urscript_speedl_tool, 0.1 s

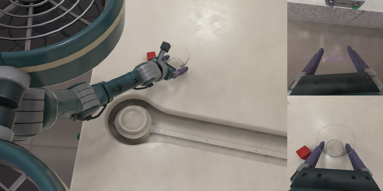R 111 801 578, 50 62 61, 77 0 -63, 72. L -404 758 419, 12 99 -1, 11 -2 -99, 80. Camera 829, -1 87 49, 100 1 0

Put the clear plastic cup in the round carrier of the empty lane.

speedl(in_tool([0.037, 0.003, -0.082, 0.21, 0.00, -0.16]), a=5) # right
rq_move(29) # right
speedl(in_tool([0.000, 0.000, 0.000, 0.00, 0.00, 0.00]), a=5) # left
rq_move(0) # left
